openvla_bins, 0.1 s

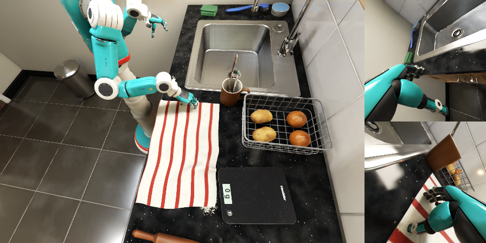R 28 -80 740, 13 48 87, 98 8 -19, 52, tips 6 -1 82, 14 61 82, 2 61 82, -8 61 80, -18 60 72. L -109 -427 804, 9 47 88, -81 54 -21, 63, tips 10 8 81, 14 -69 82, 3 -70 83, -8 -70 80, -19 -69 68. Camera 625, -9 -47 -88

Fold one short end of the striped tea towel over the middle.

129 123 131 128 128 128 202 128 128 128 128 128 128 128 128 128 128 128 128 128 128 128 128 128 128 128 128 128 255 128 128 128 128 128 128 128 128 128 128 128 128 128 128 128
